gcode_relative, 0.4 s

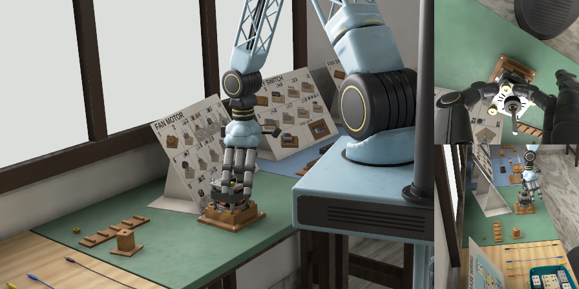R 488 -288 918, 1 0 -100, -15 99 0, 23, tips 0 -25 157, 30 105 172, 0 21 160, -30 103 173. Base. Camera -184 1257 1524, 42 -86 -29, -90 -42 -6

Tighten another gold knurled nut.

G91 G1 X0.0 Y0.0 Z0.0 A0.0 B0.0 C16.0 S24.8
M100 (thumb) 0.0 1.8 -0.4
M100 (index) 0.0 15.7 -11.6
M100 (middle) 0.0 1.2 -0.2
M100 (ring) 0.0 15.3 -9.7
